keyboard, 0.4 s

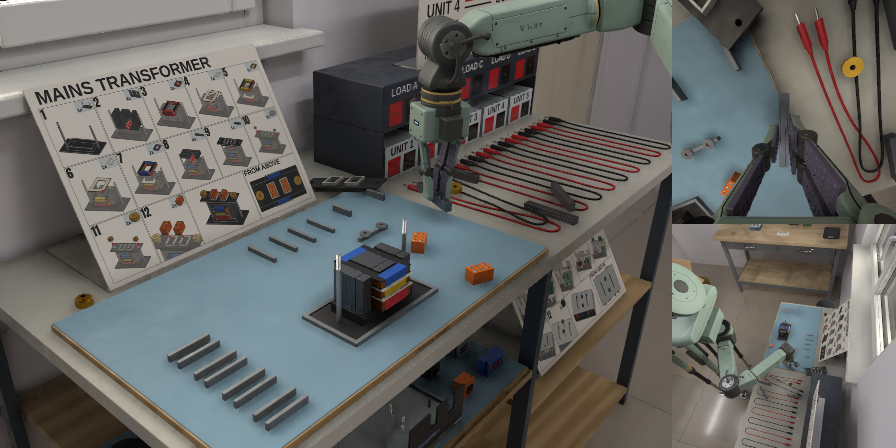R 166 456 1064, 0 100 0, 93 0 37, 11. Base. Camera 512, 0 44 90, 100 0 0

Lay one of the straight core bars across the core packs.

> a23 r36 s43 q21 x11
